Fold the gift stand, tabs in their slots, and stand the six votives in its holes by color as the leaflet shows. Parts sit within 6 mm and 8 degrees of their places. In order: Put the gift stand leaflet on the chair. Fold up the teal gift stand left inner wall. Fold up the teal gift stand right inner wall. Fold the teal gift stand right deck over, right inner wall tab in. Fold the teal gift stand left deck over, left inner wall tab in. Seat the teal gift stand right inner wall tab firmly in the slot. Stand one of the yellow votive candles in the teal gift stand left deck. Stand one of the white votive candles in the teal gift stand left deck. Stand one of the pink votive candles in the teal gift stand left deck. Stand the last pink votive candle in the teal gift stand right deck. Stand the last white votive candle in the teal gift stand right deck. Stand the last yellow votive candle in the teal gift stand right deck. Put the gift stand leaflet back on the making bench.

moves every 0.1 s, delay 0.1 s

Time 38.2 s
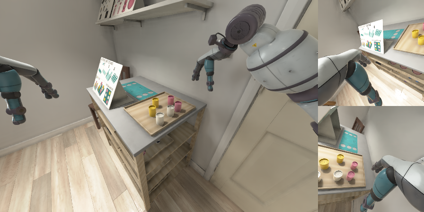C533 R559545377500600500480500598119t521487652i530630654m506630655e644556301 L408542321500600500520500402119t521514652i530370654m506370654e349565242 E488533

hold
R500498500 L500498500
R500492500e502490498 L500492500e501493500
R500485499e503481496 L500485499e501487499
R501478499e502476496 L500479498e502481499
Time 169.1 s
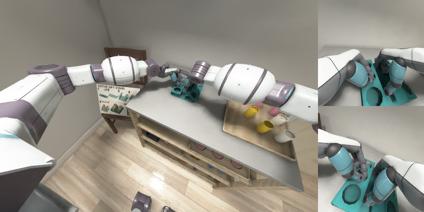C552 R553625390485599508546500589054t521507653i521609655m509555593e630555281 L543622395559574469453500412000t523450653i525433654m509446591e397567339 E522552

Ri501497499
hold
R500503501 L501506499
R499501501t500503500m500499499 L501505499
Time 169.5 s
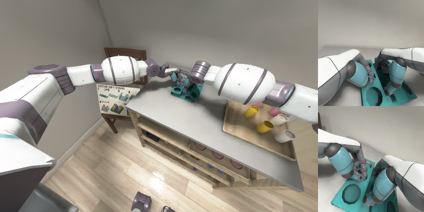C552 R553625390485599507546501589053t522508653i522607654m509555593e630555281 L543622395559574469453500412000t523450653i525433654m509446591e397567339 E522552

hold
R498501501i501500501
R497501501
R497501502i501500501
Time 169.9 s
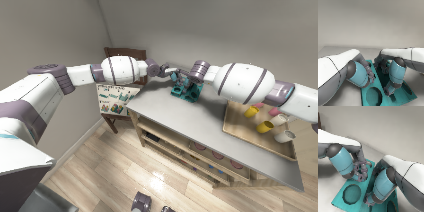C552 R552625390485599507547501588051t520509653i521607655m508554593e630555281 L543622395559574469453500412000t523450653i525433654m509446591e396567338 E522552

R497501502t502501499
R497501502i501501500
R496501502t503501500
hold
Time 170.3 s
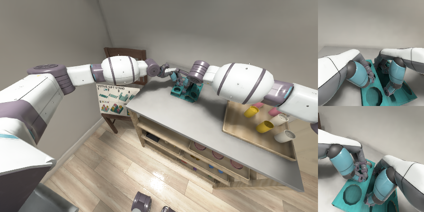C552 R552625390485599508547500588051t520509652i521607655m508554593e629555281 L543622395559574469453500412000t523450653i525433654m509446591e396567338 E522552

Rt503500501 L502505498
Rt504500501m500501500 L502505498
hold
Rt505499500i502502500
Rm500500501
R497501502
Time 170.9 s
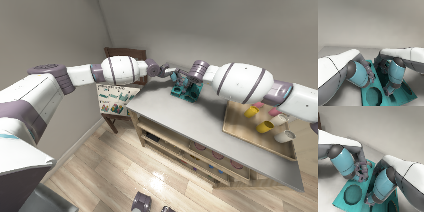C552 R552625390485599507547501588052t520509653i521608655m508555592e629555281 L543622395559574469453500411000t523450653i525433654m509446591e396567338 E522552

Rt505498500 L502506499
R496502502 L501507499
R497503502
R498504502i502502500 L502508498
R499504501 L502509498
R501503500 L502510498
R502502499t505498501 L503511498
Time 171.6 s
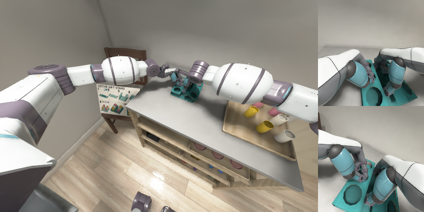C552 R552625390485599507547500588052t521509653i521608654m508554593e629555281 L543622395560574469453500411000t523450653i525433654m509446591e397567338 E522552

Rt505497501i502502500
hold
R500502501i501501500
Rt502496500
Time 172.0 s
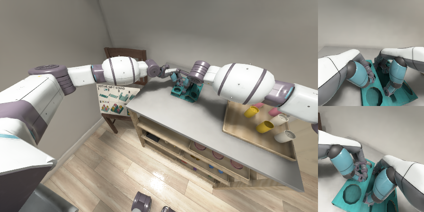C552 R553625390485599507546500589053t523509654i522609654m508555593e630555281 L544622395560574469453501411000t523451653i525434654m509446591e397568338 E522552

Ri500501500 Lt499499500i500498501
R501500500 L501509499t500490497i501507498m500500499
R502499500 L500509499t501480493i503516493m500500496
R502499501t501497499i500500501m500500499 L499506500t502472488i504524488e500498501
Rt500499499i499499500 L498503501m500500496
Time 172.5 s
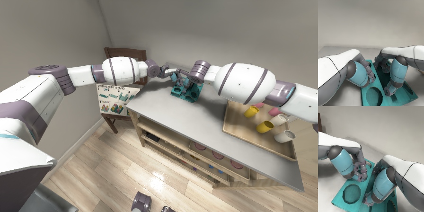C552 R553624390485599508546500589056t523505654i522610655m508554593e630555280 L543622395560574469453501412000t523449652i526435654m509445588e397567338 E522552

Ri499498500 L497500502m500500496
R501500500t499501500m501500500 L496497502i503524488m500500496
L497494501t502477490i502521490m500500496
Rt499502500 L498492501t502476489i503523489m500500496
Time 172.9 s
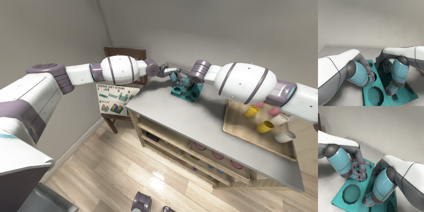C552 R553624389485599508546500589056t523505653i521608655m509554592e630554280 L542621395559574469453500412000t522448652i526435654m509445583e396566338 E522552

Rt499502500 L498492501t503474489i505524489m500500496
Rm500500501 L498494501m500499497
L498497501i505524488
Li505525488
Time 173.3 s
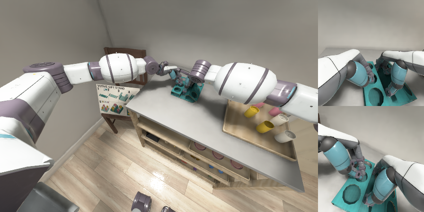C552 R553624390485599508547500588054t522507653i521608655m509554593e630554280 L541618396559574469453500412000t521447652i525434654m509445579e395565338 E522552

Rm499500500
R500501500500500500500
hold
hold
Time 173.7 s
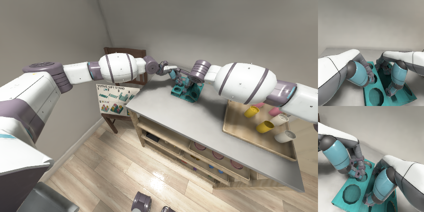C552 R553624390485599508547500588054t522507653i521608655m508554593e630555280 L541618396559574469453500412000t521448652i525434654m509444579e395565338 E522552

L502497500500502500500t503478490i504521490m500500501
L504495500t501497497i501504497m500500502
L504495500t500516501i498485501m500500509
Lt500521501i497481501m500501513
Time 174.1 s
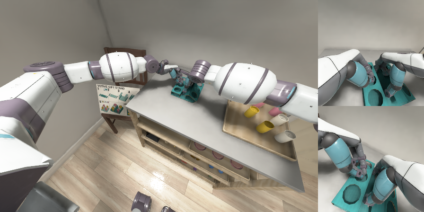C552 R553624390485599508547500588054t522507653i521608655m508554593e630554280 L542617396559574468452500412000t522449652i525433653m509444580e395564338 E522552

Rm501500500 L502500500t500521502i497481502m500501509
L502502500m500501505
L501503499t500505500i499496500
L500504499
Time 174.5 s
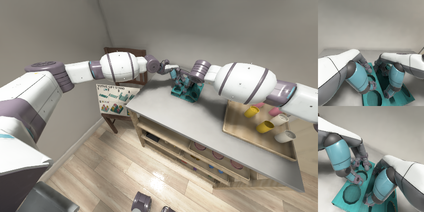C552 R553624390485599508547500588054t522507653i521608655m509554593e630554280 L543617396559574468452500412021t522471653i522413655m509446592e396564339 E522552

L501507498
Ri501499499 L502509498
R501496501500502500500
R502491500
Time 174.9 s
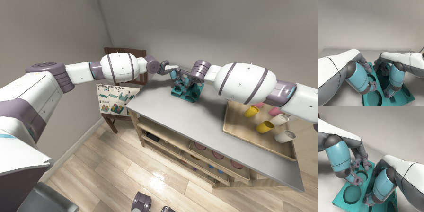C552 R553624390485599508547500588053t521507653i521608654m509554593e630555280 L543617396559574468452500412021t523471653i522413655m509446593e396565339 E522552

R504484499500502501500i501500500m499500500 Lt498502501
R505478499i500501501
R504470499 Lt497502501
R504464499t500503500i499495500 Lt497503500
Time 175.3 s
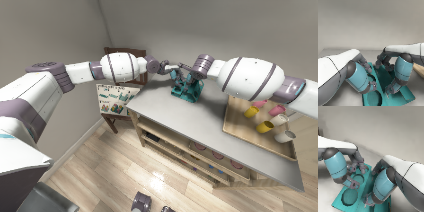C552 R554616389485598508549500587053t521507653i522608654m508554593e632551280 L543617396559574467452500413021t523471653i522412655m509446593e396565339 E522552

R507462497501500502500t500506500i500491500
R511464494503500505500t500506500i500495500e517483484 Lt496503500
R523470489505500509500t500505500i500495500 Lt496503500
R533480484506500512500t500504500i500495500 Li500499500
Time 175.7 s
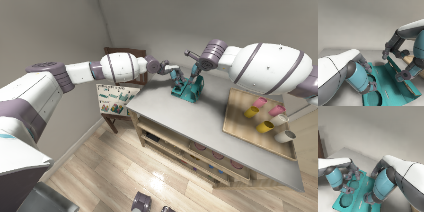C552 R560598386478597513549499587044t522514653i522601654m508554593e640543272 L543617396559574467452500412021t523471653i522413655m509446593e397565339 E522552

R536491483506499514500t500504500i500495500 Lt495503500
R534498484507499514500t500504500i500495500 Li499499500
R531504485507500514500t500504500i500495500 Lt495504501
R529510485507500514500t500504500i500495500
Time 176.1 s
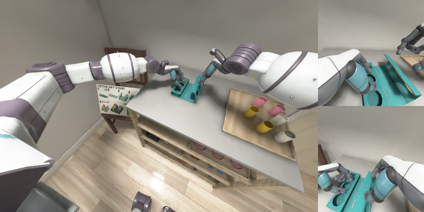C552 R571595380462590521549500587037t522518653i522595654m508554593e650547257 L543617396559574468452500412021t522471653i522413655m509446593e396565339 E522552

R527517486507500514500t500504500i500496500 Lt495504501
R524523487507500513500t500504500i500496500
R517527490506500511500t500504500i500495500 Lt494505500
R509525494504500508500t500504500e504514480
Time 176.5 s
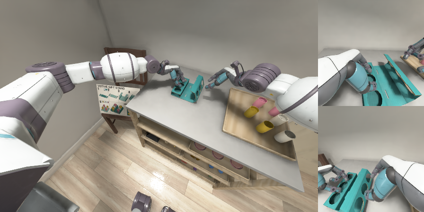C552 R582603374445578531549500587028t521523653i522589655m508554593e658557235 L543617396559574467452499412021t522471653i522412655m509446593e396565339 E522552

R504516498502500505500t500504500i501496500 Li500499500
Rt500504500i501495500 L501509498t494505500
Rt500504500 Lt494505500
Rt500504500i500496500
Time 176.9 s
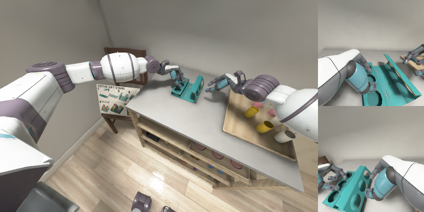C552 R583607373441574532548501588022t522527653i523585655m508554593e659559232 L543617396559574467452499412022t522471653i522412655m509446593e397565339 E522552

Rt500504500i500496500
Rt500504500i500496500
Rt500504500i500496500 Lt493506501
R501501502t499504500i500496500 Li499500500
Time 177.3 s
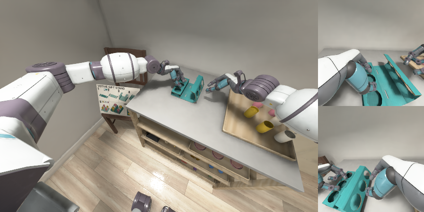C552 R583607373441574532548501587015t522532653i523580655m508554593e659559232 L543617396559574467452500412022t522471653i522412655m509446593e397565339 E522552

Rt499504500i500495500
Rt500504500i501495500 Li500501500
R500501501t500504500i500495500 Lt493507500
Rt500504500i500495500
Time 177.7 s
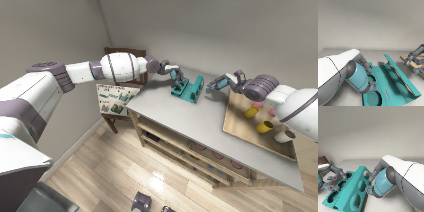C552 R583607373441575532549501587007t521537653i524574655m508554593e659559232 L543617396559574467452499412022t522471653i522412655m509446593e397565339 E522552

Rt500504500i501495500
Rt500504500i501495500
Rt500505500i501495500 Lt492507500
Rt500505500i500496500
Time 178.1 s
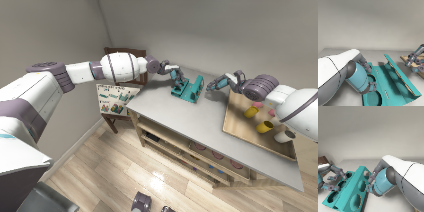C552 R583607373441575532549501587000t521542653i525568655m508554593e659559233 L543617396559574467452499412022t522471653i522412655m509446593e397565339 E522552

Rt500505500i500497500
Rt500505500 L501505498t492511500i499496500
Rt500505500 L501499498t492516500i499491500
Rt500501500i500498500 L504495496503500503500t492520500i499489500
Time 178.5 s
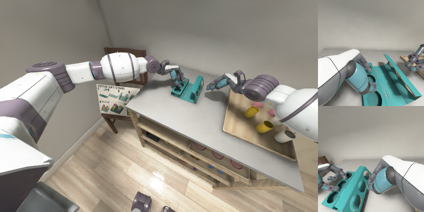C552 R583607373441575532549501587000t521548654i525566655m508554593e659559232 L543617395558574467452499412031t519478653i522408655m509446593e396565339 E522552

Rt501507497i502491497m501500498 L508494494506501509500t495520499i499490500e508487508
R497500502t501517493i503482493m501499496 L511495493508501514500t500516498i500490500e515484512
R492500505t503527489i505473488 L513494493509500515500t505507500i501491500e519486512
R489502506t503528489i505472487m500500496 L513496493509500515500t506497501
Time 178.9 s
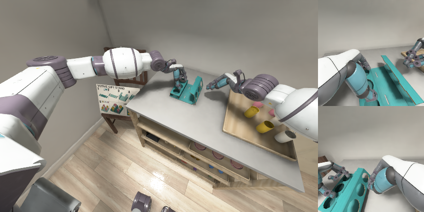C552 R581607374441575532548501587000t521550652i525563655m509554590e658560234 L547615393545586475451500413058t516499652i521394655m509446593e402559343 E522552

R490505506t504527489m500500496 L512497494509500516500t505494501i500497500
R492508504i505472487m500500496 L512501493509500516500
R493508504t504527488m500500496 L515501492509500516500t501497500
R493509505m500500496 L514503493508500514500
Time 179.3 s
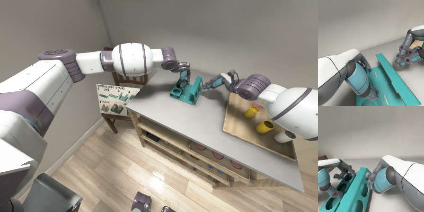C552 R577610376441575532548501588000t521551653i526563655m509554585e656562237 L551615390524596487452500413054t521493653i521392655m509446593e413556348 E522552

R493509505t503522491i504477490m500500496 L511503494506500511500e525491509
R493508505m500501497 L507507496504500508500
R493507504 L503514498
R493508503t504523491m500501499 L500519499
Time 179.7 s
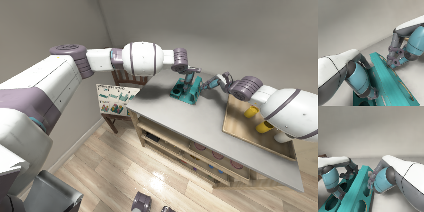C552 R574613379441574532548501587000t520550653i525563655m509555580e654565240 L554619389512599493452500413053t521492653i521392655m509446593e420555350 E522552

R493508503 L500518499
R495505503t504522491 L501513499
L501508500
R500500500
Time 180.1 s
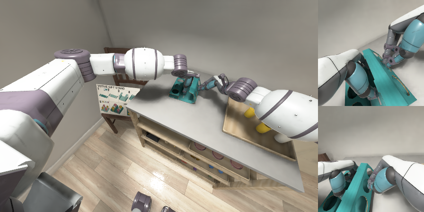C552 R572615379441575532548501587000t520550653i525563655m509555580e653567241 L554624389512599493452500413053t521492653i521392655m509446593e421558350 E522552

L500501500
hold
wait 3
R500500499
hold
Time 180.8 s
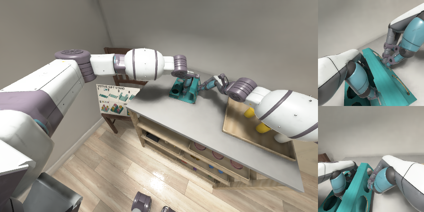C552 R572615379441575532548501587000t520550653i525563655m509555580e653567241 L554625389512599493451500413053t521492653i521392655m509446593e421558350 E522552

hold
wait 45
R499497498500497500500 L494498499500498500500
R498493497500495500500 L489496497500495500500
R499491496500494500500 L487497496500494500500e490497498
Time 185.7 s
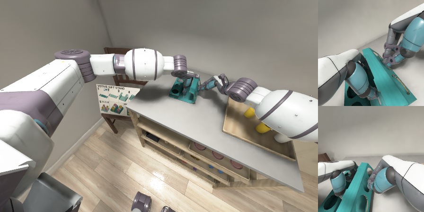C552 R572615379441575531547501588000t520550653i525563655m509555580e653566241 L553625389512599494452500412053t521492653i521392655m509446593e420558349 E522552

R499493496500494500500 L487500496500494500500e492498498
L492502499
R500500500500499500500 L496504501
R499503501 L499505501
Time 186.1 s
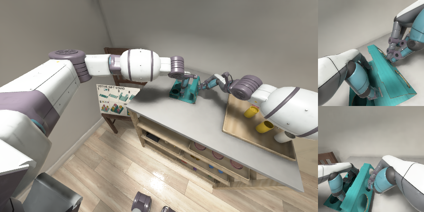C552 R572612378439574527541500591000t520550653i525563655m509555580e655562241 L549624387513599495459500409053t521492653i521392655m509446593e416558349 E522552

R497504502 L499505500
R495504502
R495505502 L500503500
R495505503
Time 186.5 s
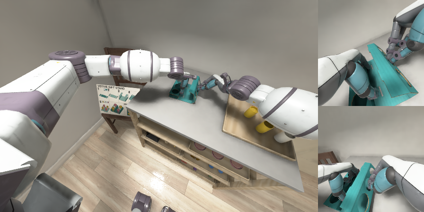C552 R570614378439575527540500592000t520550653i525563655m509555580e654563242 L548625388513599494459500409053t521492653i521392655m509446593e416558348 E522552

R495505503 L500503500t500501500
R496503503
hold
R500500500
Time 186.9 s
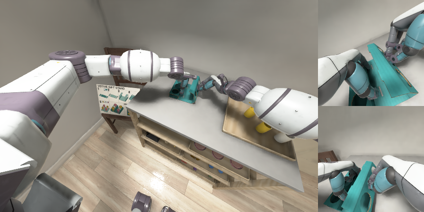C552 R568615379439575527540500592000t520550653i525563655m509555580e653565244 L548625388513599494459500409053t521492653i521392655m509446593e416558348 E522552

hold
Li500500499
hold
hold
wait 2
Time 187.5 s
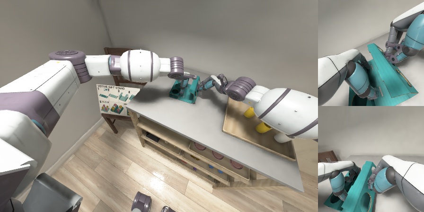C552 R568615379439575527540500591000t520550653i525563655m509555580e653565243 L548625388513599494459500409053t521492653i521391654m509446593e416558349 E522552

hold
Li500500501
hold
Lt500502500
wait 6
Li500500499
hold
Lt501502501
hold
Lt501502500
Li500500501
hold
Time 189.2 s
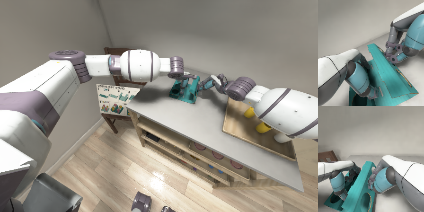C552 R568615379439575527540500591000t520550653i525563655m509555580e653565243 L548625388513599494459500409053t522492654i521392654m509446593e416558349 E522552

hold
Lt500502500
hold
Lt500499500i500501500
Lt500495500i500505500m500500498
Lt500491500i501508500m500501496
hold
Lt500495500i500503500m500500496
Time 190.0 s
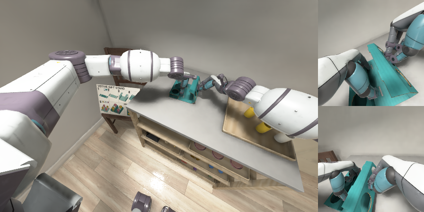C552 R568615379439575527540500591000t520550653i525563655m509555580e653565243 L548625387513599494459500409047t521490653i522397655m509447590e416558349 E522552

Lt500499500i500499500m500500496
Li500497500m500500496
Lt500501500i500496500m500499498
Lt500501500m500499500
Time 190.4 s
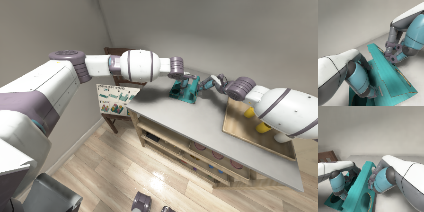C552 R568615379439575527540500591000t520550653i525563655m509555580e653565243 L548625387513599494459500409046t521489653i522397655m509447585e416558349 E522552

Lt500502500i500497500m500499502
Lm500500503
Lm500500503
Lt500502500m500500503
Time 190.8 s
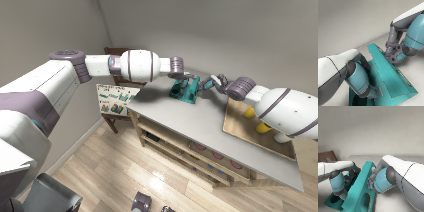C552 R568615379439575527540500591000t520550653i525563655m509555580e653565243 L548625388513599494459500409049t521489653i522394655m509446587e416558349 E522552

hold
Lm500500502
hold
hold
Li500499500m500500501
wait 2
L501501500t500502500
R500501501 L502500499
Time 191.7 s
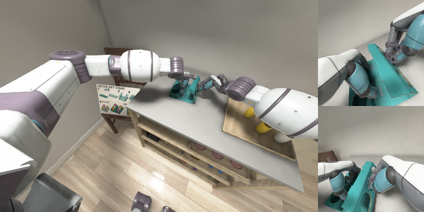C552 R568615379439575527540500591000t520550653i525563655m509555580e653565243 L548625388513599494459500409050t521489653i522393655m509446591e416558349 E522552

R499503501 L501502499
R497505501 L500504500t500502500i499499500m500500502
R496506502e499500504
R496507503e498500505 Lt500502500i500499500
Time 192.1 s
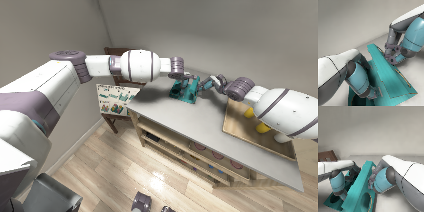C552 R568616379439575527540500591000t520550653i525563655m509555580e652566244 L549625387513599494459500409051t521491653i522393655m509446592e416559349 E522552

R495507503t503520492i504480491e497504504
R494508503t503514495i503485494 Lt500503500
R494509503t502512496i502488495m500501499
R495509503t502511496
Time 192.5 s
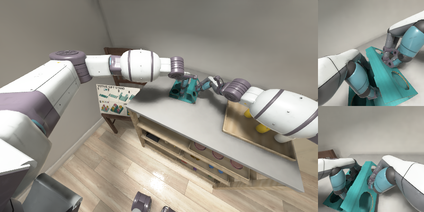C552 R565619380439575527540500592000t521550653i526564655m509555580e651567246 L549625388513599494459500409052t521491653i521392655m509446593e417558349 E522552

R493507503t502507497i501493497m500499503 Lt500503500
R492504504t501500500i500501500m500498509
R489503505t501496501i499506501m500501509
R488502505t501495501i499507500m500500508 Lt501504500i501500500
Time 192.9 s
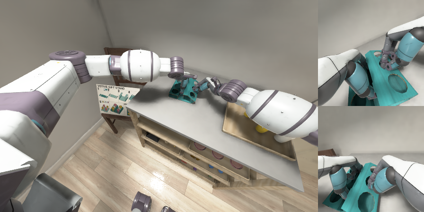C552 R564621381439575527540500591000t520550652i525564655m509554584e650568247 L548625388513599494460500408052t521491653i520392655m509446593e416559349 E522552

R486500505500499500500t502494501i499509500m500500506 Li502500500
R485500506t502493501i498510501
R486503506t503491502i499511501 Lt503504500i503500500
R487507505t503489503i498512502
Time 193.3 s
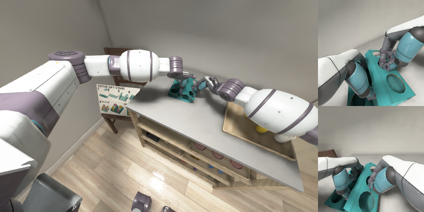C552 R561619383439574528541499591000t520552651i525564653m509555593e649569249 L547625389513599494461499408053t519492653i520391654m509446593e416559349 E522552

Rt504487503i498513502 Lt505503500i504501500
Rt503487503i498510502 L503503499501501501500
Rt501497501i499504501m500500499 Li502501500
R498500501t501506498i501496499m500500496 L502503498t504500501i501501501
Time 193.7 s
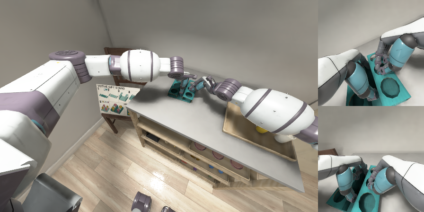C552 R559621383439575526540500592000t522549652i525568653m509555593e648570250 L548625388513599494460499408056t520495653i522392654m509446593e416558348 E522552

Rt501513495i502489496 Lt505499501
Rt502516494i503486495m500500496 L499501500
Rt501509498i501493498m500500496 L496499502500501499500t504499500
Rt501510497i501492497m500500496 L496499503t502498500
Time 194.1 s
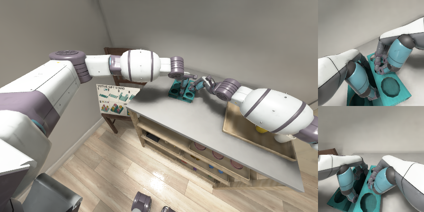C552 R558621383439575526540500592000t522552651i526566653m509555588e647570251 L548625388512599494460500409055t524494654i523392655m509446593e415558348 E522552

Rt499494502i498504502m500500506 L496500502i500501500
Rt500499500i499500500m500500506 L498502501t500498500
Rt501506498i501494498m500500501 L500505500t499498500i499501500
R498500501500501500500t501505498i501495498m500500496
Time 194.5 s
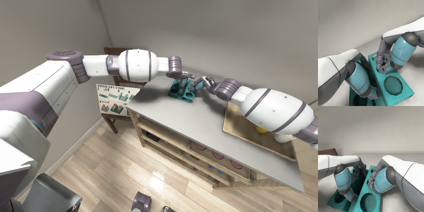C552 R558621383439575526540500592000t521551652i525568654m509555591e648570251 L546625389513599494459500409054t524493654i522392655m509446593e414558348 E522552

R497500503t501500500i500499500 Lt498498500
R496500503t500495502i499503502m500500504
R495500503
R495501502t500495501i499505501
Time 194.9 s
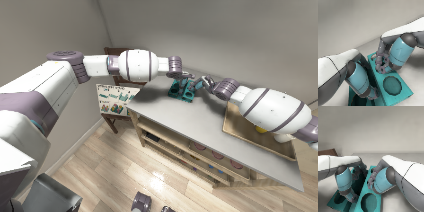C552 R558621384439575527541500591000t521551652i525567654m509554589e647571252 L546625389513599494459500409054t522493653i521392655m509446593e414558348 E522552

R496501502t500494501i499506501 Lt500498499
Rt500493501 L501504499
Rt500492502i499507502 Lt501497500
R498501501t500492502i499508502
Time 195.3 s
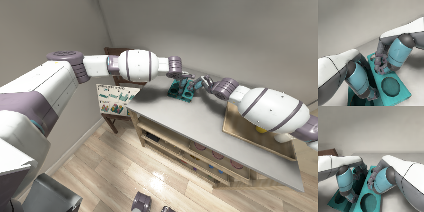C552 R557621384439575527541500591000t522550652i525566654m509555593e646571252 L546625389513599494459500409054t520493652i520391655m509446593e414559348 E522552

Rt500491502i499509502
Ri499510503 Lt502498501i502502500
Rt499490502i498510503
R498502501t499489503i498511503
